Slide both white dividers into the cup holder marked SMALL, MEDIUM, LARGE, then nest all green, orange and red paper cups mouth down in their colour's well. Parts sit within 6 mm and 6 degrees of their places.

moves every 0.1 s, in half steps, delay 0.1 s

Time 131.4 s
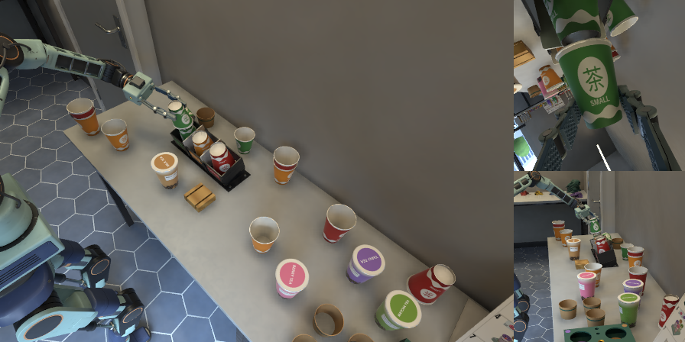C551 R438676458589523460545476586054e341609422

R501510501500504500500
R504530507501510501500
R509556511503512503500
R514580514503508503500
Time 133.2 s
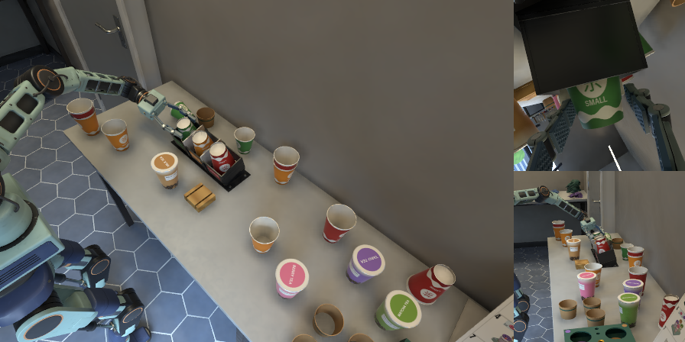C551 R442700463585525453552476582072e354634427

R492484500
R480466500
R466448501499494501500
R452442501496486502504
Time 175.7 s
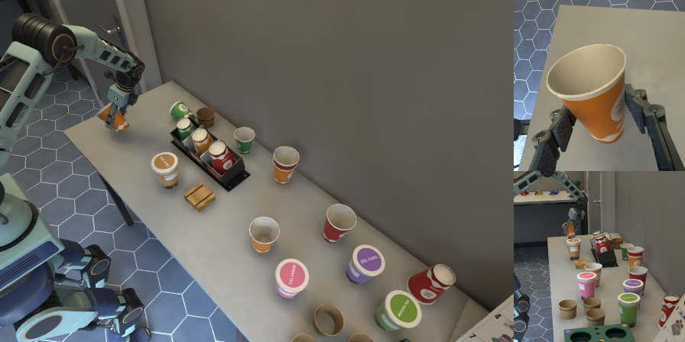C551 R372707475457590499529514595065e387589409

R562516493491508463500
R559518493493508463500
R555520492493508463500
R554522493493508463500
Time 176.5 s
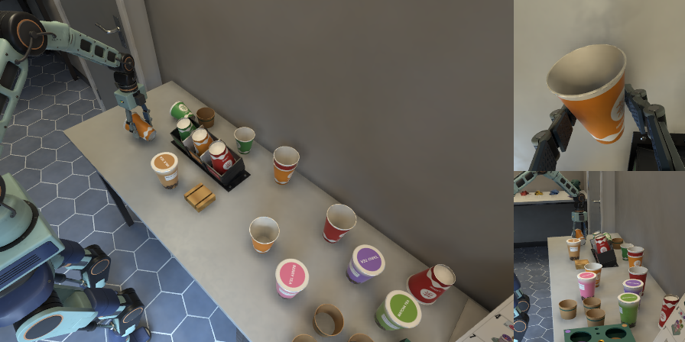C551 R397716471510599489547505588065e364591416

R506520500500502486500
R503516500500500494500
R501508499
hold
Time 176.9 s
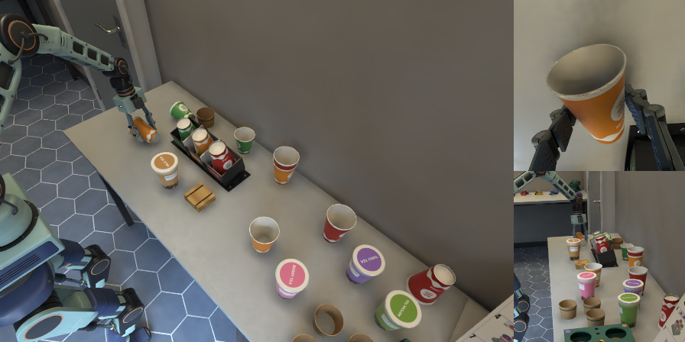C551 R398719471518598489549501587065e361593417

hold
hold
R499500501500500500525
R500498500
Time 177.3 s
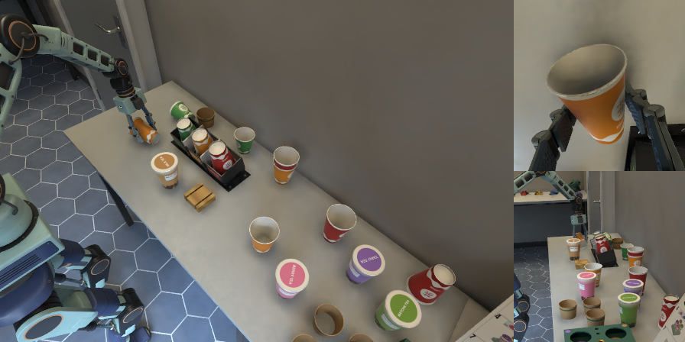C551 R398720471519598489549501587065e361593417

R504500498504500507500
R507502496509500517500
R511500494512500525500
R513500493515500531500
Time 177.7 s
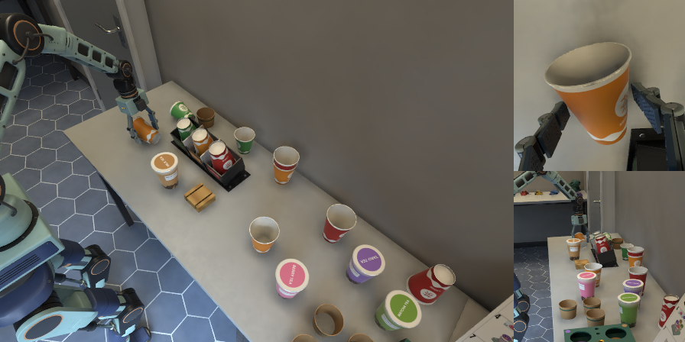C551 R399720471511599493549501587090e365592416

R513500495519500535500
R513502495519500535496
R513502493519500535500
R511502494519500535496
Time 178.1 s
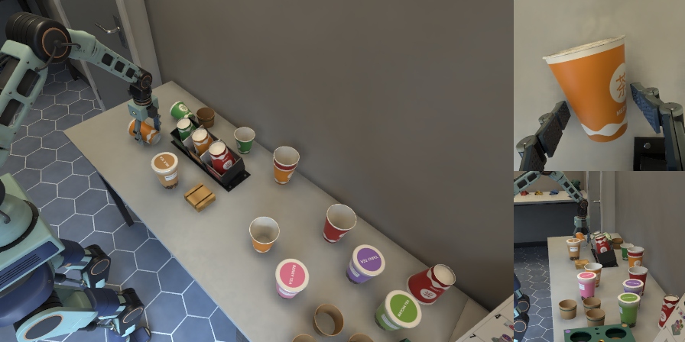C551 R402720469483598508548501588086e390588407

R513504493519500535500
R511506494518500534500e587530458
R508504497516500527500
R506502497512500520473
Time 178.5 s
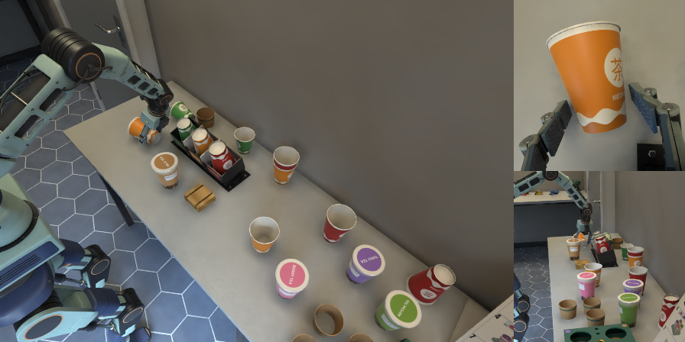C551 R404721468461590521548500588084e408594398

R503502497506502511500
R504504498
hold
hold
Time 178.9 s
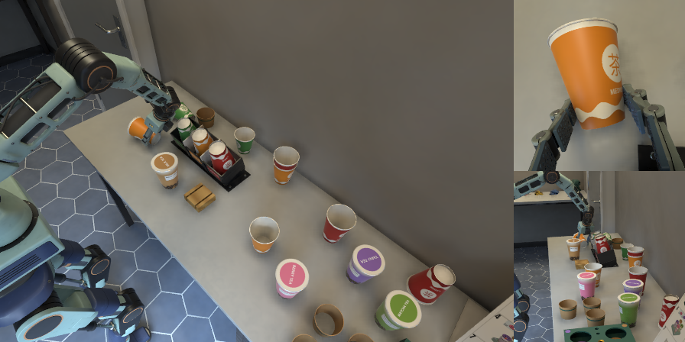C551 R405721468457587524549500587064e412596396

hold
R500502500500500500500
R500500500
R500490500
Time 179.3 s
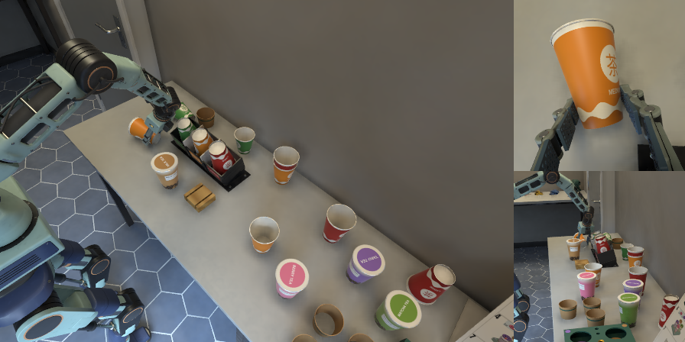C551 R405721468457587524549500587059e412596396

R501476499499500499500
R506450497490502490497
R508428494481506482496
R514418491478508476509
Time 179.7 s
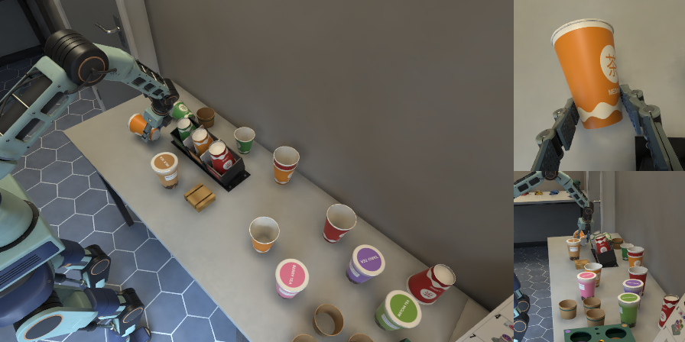C551 R406713467461590520550502587058e409591395

R522416485477508475490
R528416482474508475514
R531422479473508474490
R535426478474508472490
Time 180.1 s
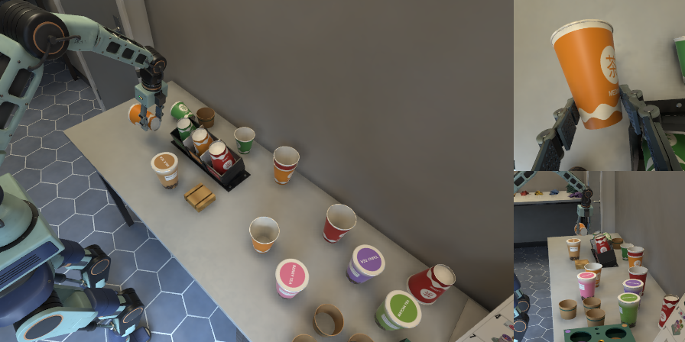C551 R412694463482598503557508582061e390576397

R536428477475508471495
R539432476478510471505
R499504501501500501500
hold
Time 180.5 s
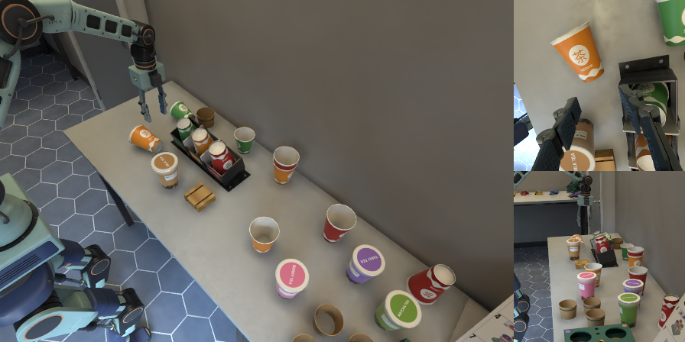C551 R416684460494600494561508579057e383572397

hold
hold
hold
hold
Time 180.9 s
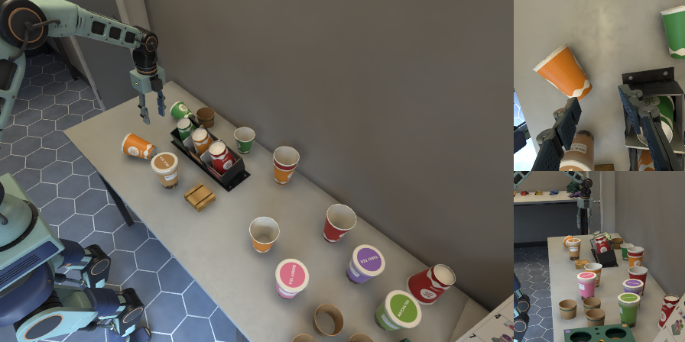C551 R416686461492600496560508579057e385573397

hold
hold
hold
R500500500
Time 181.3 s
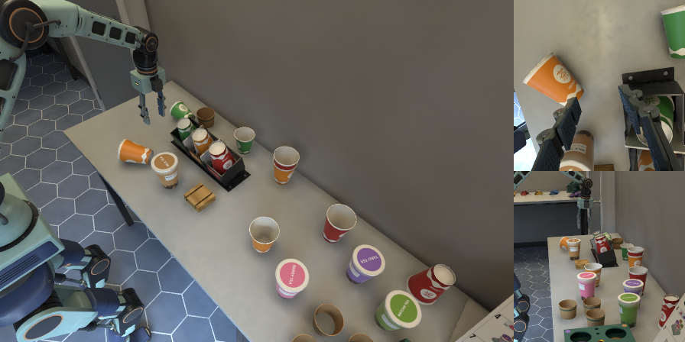C551 R416686461492600495560509579057e385573397

hold
hold
hold
hold
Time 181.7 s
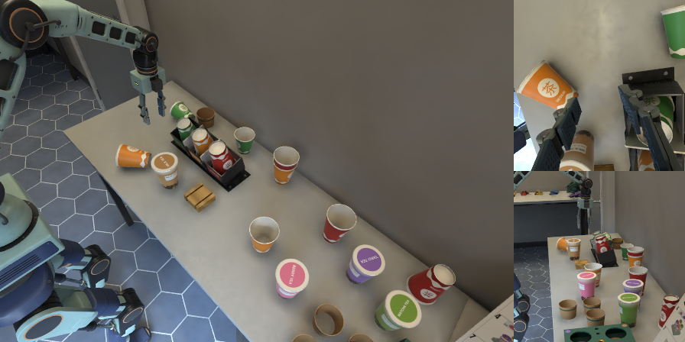C551 R416686461492600495560509579057e385573397

hold
hold
hold
hold
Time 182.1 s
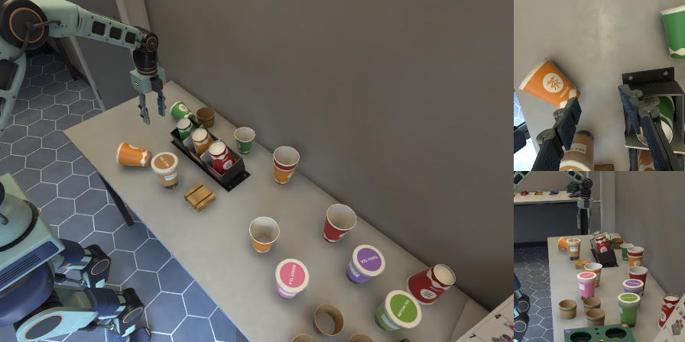C551 R416686461492600495560509579057e385573397

hold
hold
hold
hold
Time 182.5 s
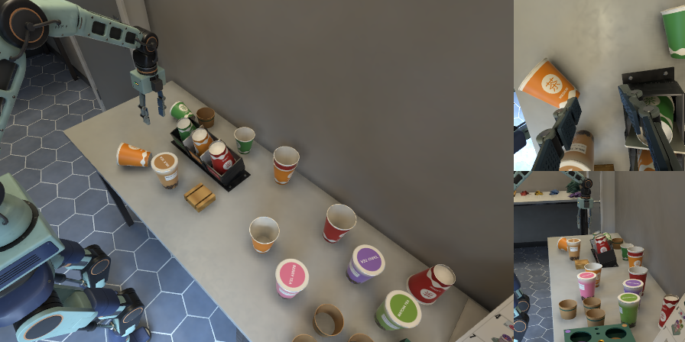C551 R416686461492600495560509579057e385573397

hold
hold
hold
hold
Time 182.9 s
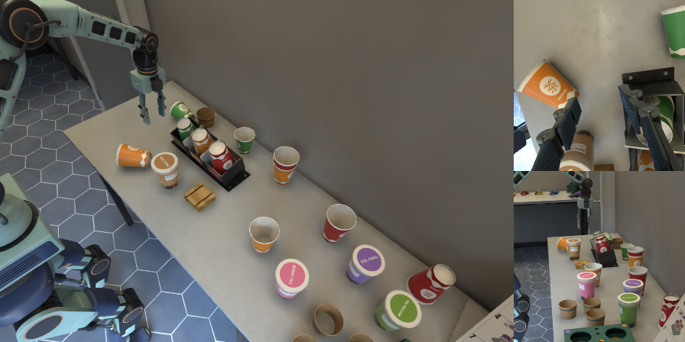C551 R416686461492600495560509579057e385573397

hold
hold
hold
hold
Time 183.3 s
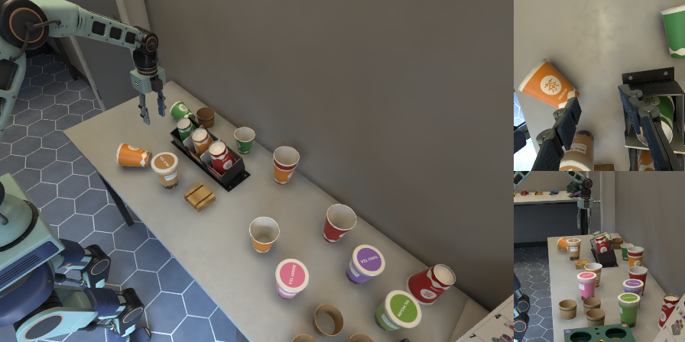C551 R416686461492600495560509579057e385573397

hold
R497492497500494500500
R494486492501488499506
R485490478504480498500
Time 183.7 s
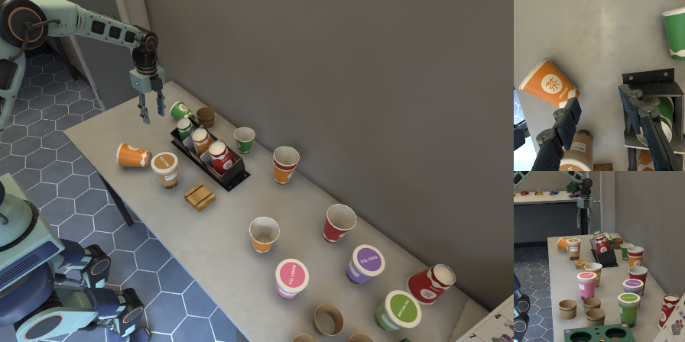C551 R415685460492600495558508581057e384573396

R472500462504472498522
R464512451504468498500
R459524444504466498524
R456534442503466497500
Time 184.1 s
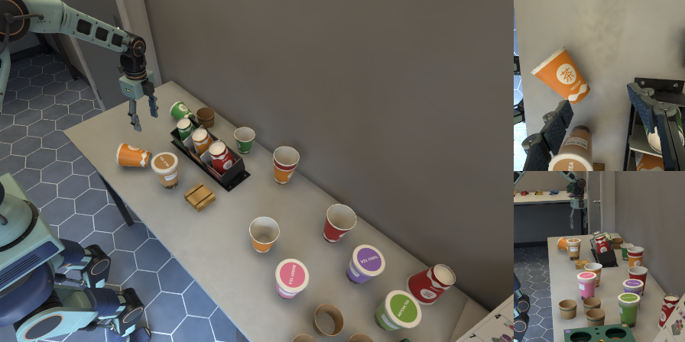C551 R409686452494600498539505592083e382566390

R456540442503466497508
R461542449503466497500
R471544458501468499500
R483540478500478500500
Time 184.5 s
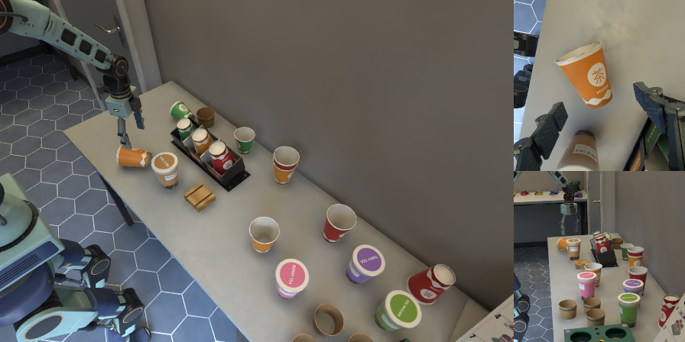C551 R400695440497600499514501599095e380561384

R494530492500490500500
R499516499
hold
hold
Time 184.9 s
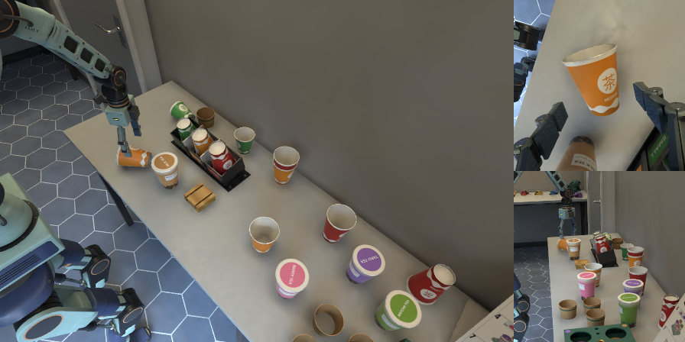C551 R398700438497600499507501600095e381563386

hold
R500526500
R499554499
R497576497e512538542
R499578499e512542545
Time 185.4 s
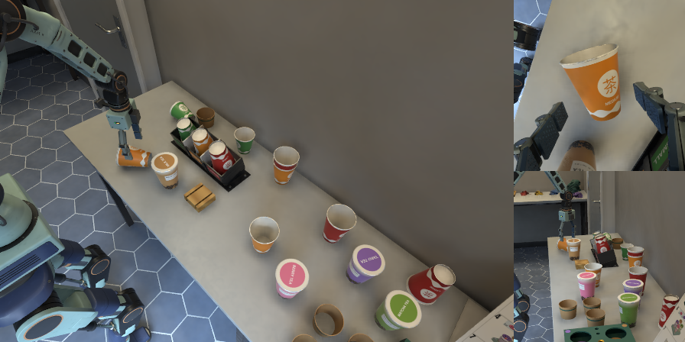C551 R398708438497600499507501600095e383568392

R499558499e511534532
R500534500501500499467e506520517
R500514500e502508507
R500506500e502502504
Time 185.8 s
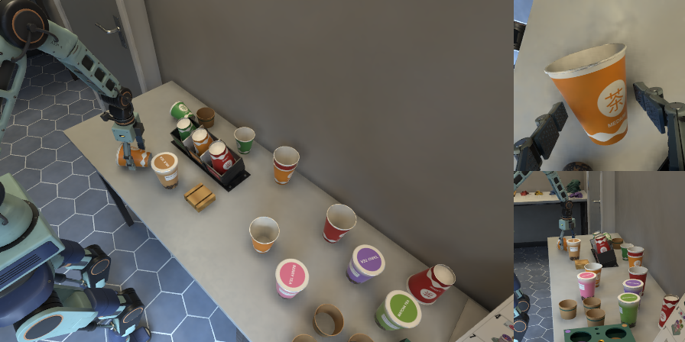C551 R398719438497600499507501600090e385573397

Re501502501
hold
hold
hold
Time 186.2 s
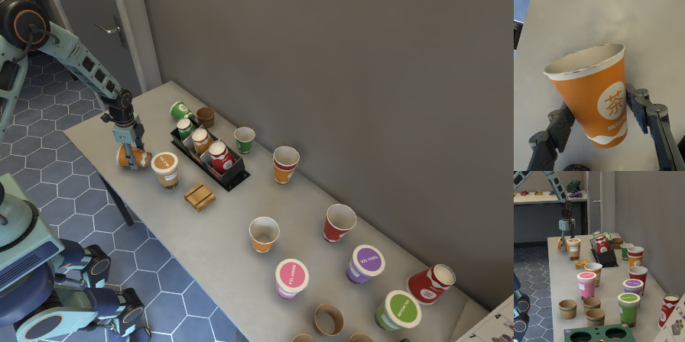C551 R398720438497600499507501600066e385573397

R500488500
R499476504
R493466521500506500500
R487464543500514500500
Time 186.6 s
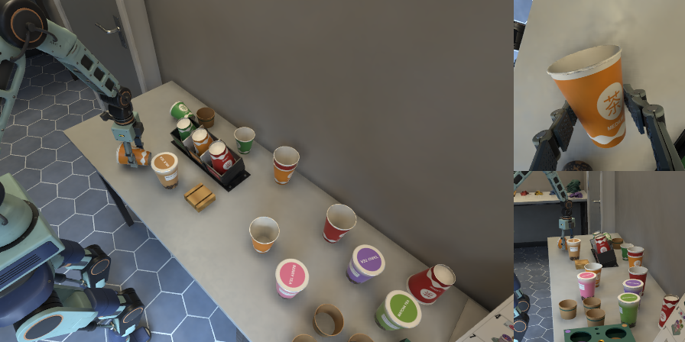C551 R397717438497600499507501600063e384572395

R483482564500520500500
R480506573500520500500
R486524553500514500500
R494530527500510500500
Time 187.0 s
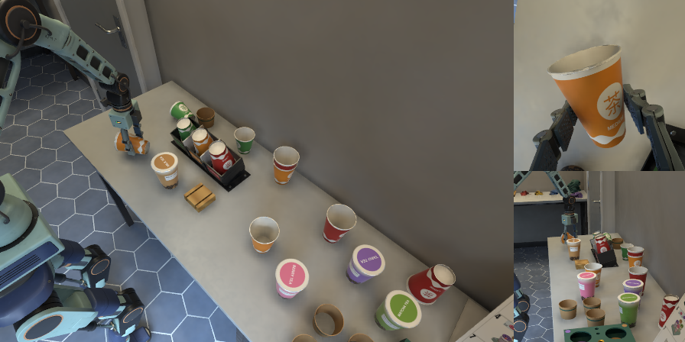C551 R394713450497600500519501598063e380574399

R499526510e493518519
R500518503
hold
R501502499
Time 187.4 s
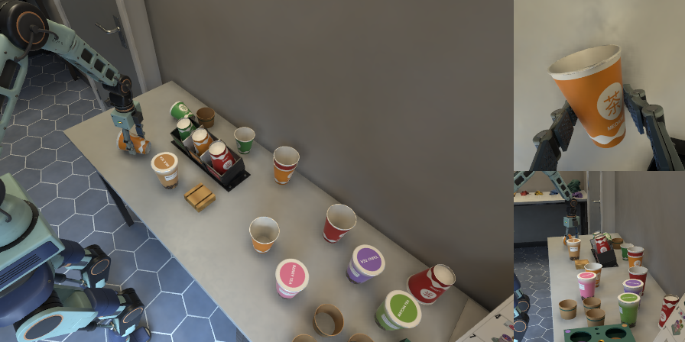C551 R393719454497600499524501597063e379579404

hold
hold
R500498500500500500525
hold
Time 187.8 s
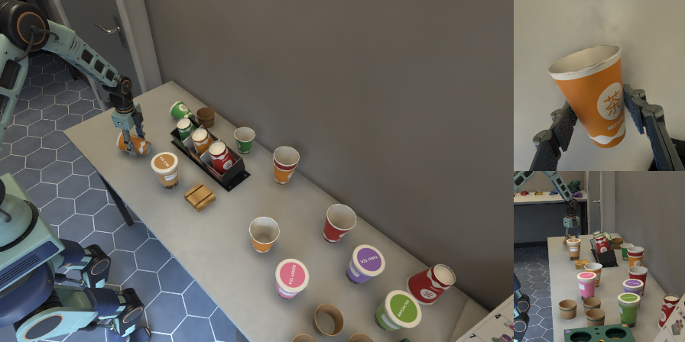C551 R393719454497600500524501597065e379578404

R504500498502500507500
R507502498503500514500
R511502497506500522500
R511504497508500530500
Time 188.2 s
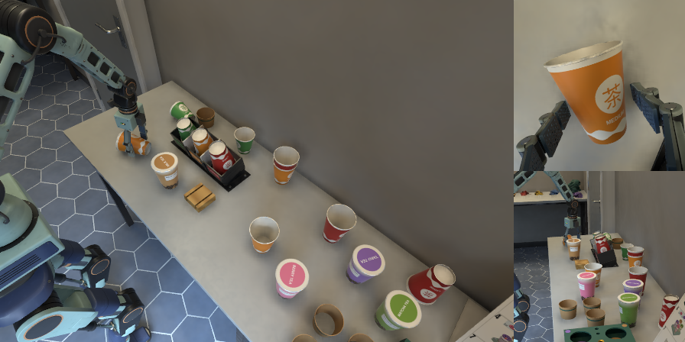C551 R394719454490600501524501597088e383579403

R514504497508500532500
R517504497508500532496
R514506497508500532500
R514506497508500532500
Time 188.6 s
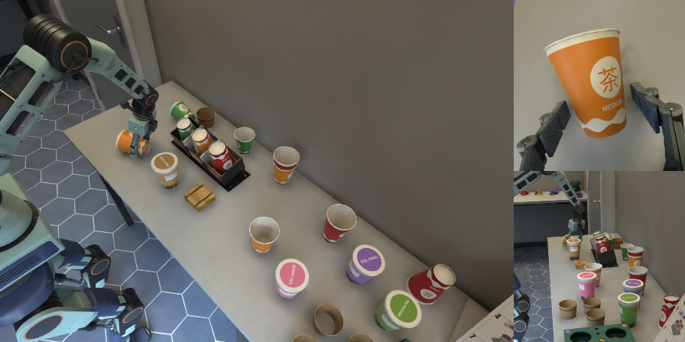C551 R397720453468594507524501597085e402584396

R510504498508500527500
R506504500506500520473
R503502500
R504502498
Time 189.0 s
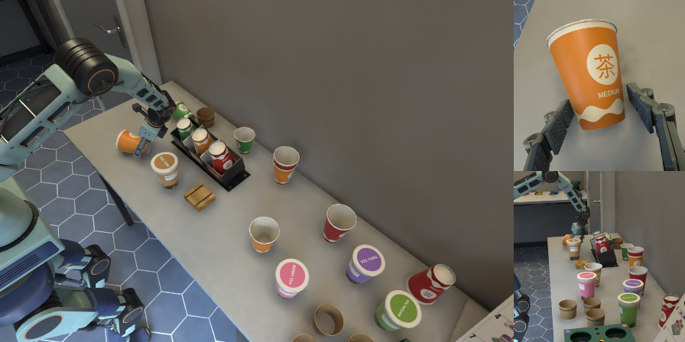C551 R399721453452587511523500597066e416593390

hold
R500502500
hold
hold
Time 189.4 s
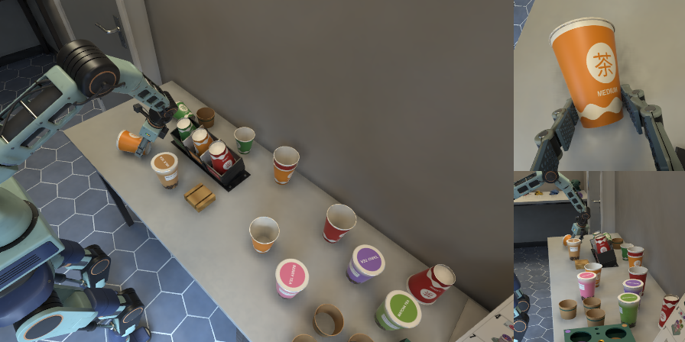C551 R399721453452587511523500597060e416594390

R500490500
R500474500499500499500
R504452498494502486500
R510436496488504475500
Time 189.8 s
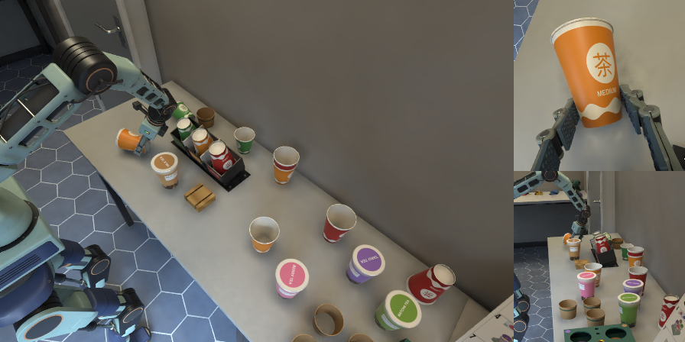C551 R400717452453588511524501597058e415592389

R517428494485506469500
R525430491485508466500
R531434491485508466500
R534438491485506466500
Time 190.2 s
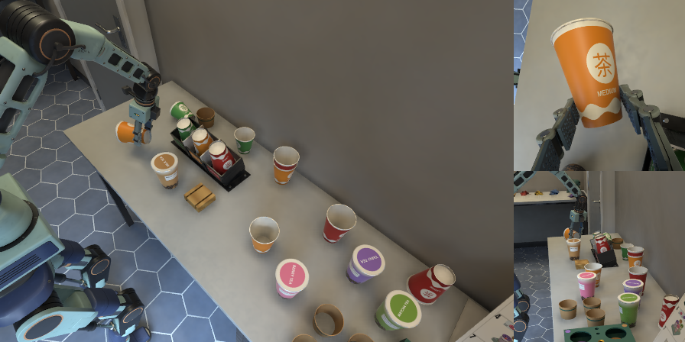C551 R404702451475597503529505595057e399575389

R538440489484506465500
R539442488485508466500
R544446486486508465500
R544448486486506465500
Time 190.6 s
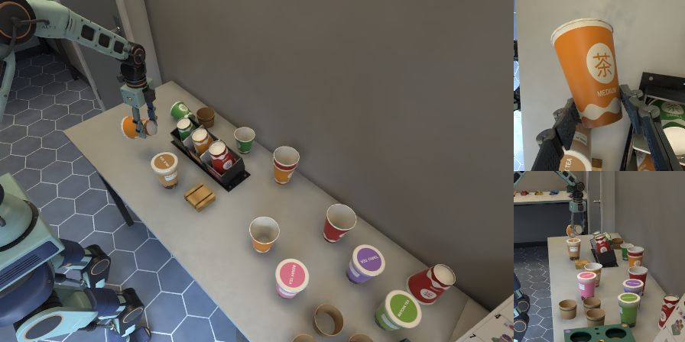C551 R414688447504600492537507593057e382565389

R544450486488506464500
R545452488488508464500e448492508
R546456486488508464500
R546458486488506464500
